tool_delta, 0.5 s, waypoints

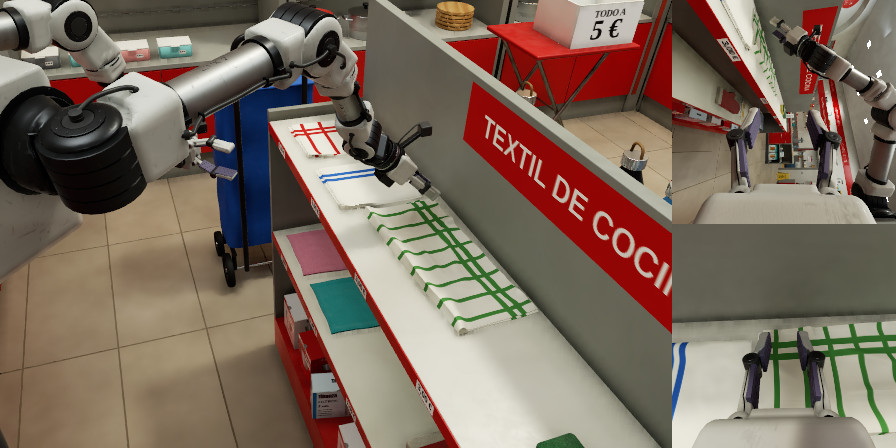R 223 717 1135, 70 67 25, 34 0 -94, 34. L -207 677 1155, 94 5 -35, 0 -99 -14, 60. Camera 1686, 2 59 81, 100 -3 0

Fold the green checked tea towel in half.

R500527489518490447511 L499501500500500500500
